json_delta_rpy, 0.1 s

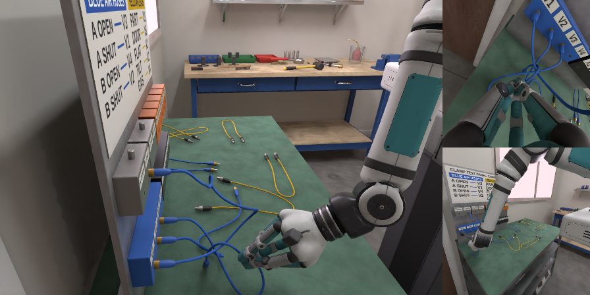R 606 397 83, 81 -5 -59, -14 -98 -12, 0, tips 0 -6 149, 9 -4 152, 6 5 151, -2 4 149, -8 -3 151. Base. Camera 662 797 520, 0 -90 -45, -100 -1 1

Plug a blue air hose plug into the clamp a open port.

{"arm": {"position": {"x": -3.5, "y": -0.4, "z": 1.3}, "grip": 0.36}}
